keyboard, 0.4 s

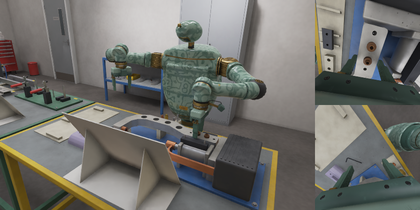R -206 339 1164, 0 100 0, 84 0 54, 84. L 191 440 808, 0 100 1, -52 1 -86, 60. Base. Camera 545, 1 36 93, 100 -2 0

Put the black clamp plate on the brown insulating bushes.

L> d15 r36 w19
